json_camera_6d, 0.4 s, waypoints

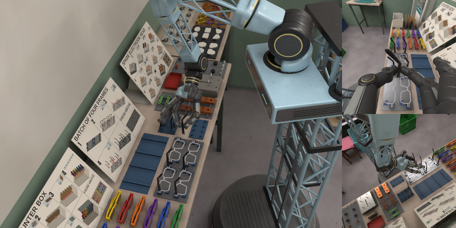R 53 41 1598, -22 97 -13, -95 -18 26, 3, tips 0 -14 175, 30 96 176, 0 12 178, -30 96 176. Camera 1390, -7 -70 -71
{"arm": {"position": [0.053, 0.041, 1.598], "rotation": [-0.228, -0.180, -0.957, -0.949, -0.177, 0.259], "gripper": 0.003, "thumb": [0.000, -0.014, 0.175], "index": [0.030, 0.096, 0.176], "middle": [0.000, 0.012, 0.178], "ring": [-0.030, 0.096, 0.176]}}

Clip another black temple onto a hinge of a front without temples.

{"arm": {"position": [0.067, 0.108, 1.590], "rotation": [-0.228, -0.188, -0.955, -0.947, -0.185, 0.263], "gripper": 0.000, "thumb": [0.000, -0.005, 0.172], "index": [0.030, 0.096, 0.176], "middle": [0.000, -0.004, 0.171], "ring": [-0.030, 0.095, 0.176]}}
